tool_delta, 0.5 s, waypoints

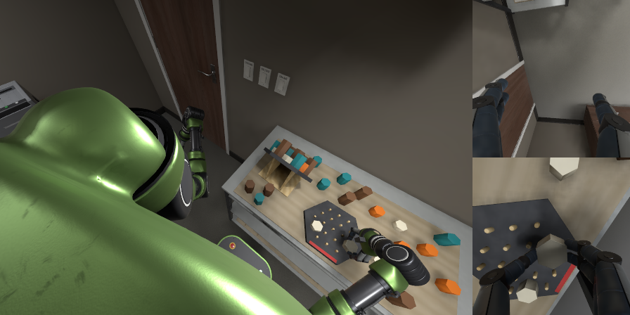R 483 767 56, 0 100 -4, -16 -4 -99, 38, tips 0 -27 144, 12 28 146, -12 28 146. L -265 762 594, -6 97 23, -75 11 -66, 126, tips 0 75 145, 12 -74 147, -12 -74 147. Base. Camera 849, 0 84 54, 100 0 0

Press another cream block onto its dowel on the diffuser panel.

R498498507501499500485t500527490i500477493m500477493 L500500500500500500500 B500500500
